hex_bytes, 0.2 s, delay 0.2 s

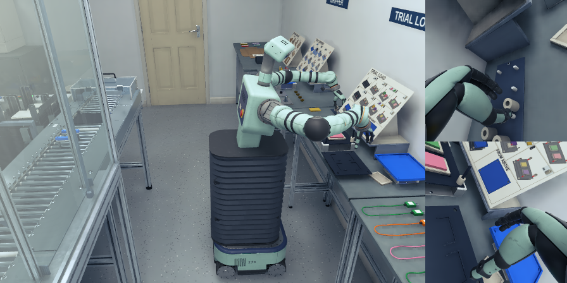R 669 735 1327, 0 100 0, 84 0 55, 78, tips 13 -6 104, 18 85 105, 4 84 105. L 798 826 1981, 0 100 0, -66 0 75, 28, tips 13 -19 104, 17 -60 106, 3 -59 106. Base. Camera 877, -1 47 88, 100 3 0

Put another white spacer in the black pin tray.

80080080080080080009E800800800800800800800800800805804873800800800A7C800800800800800800800800800800800800
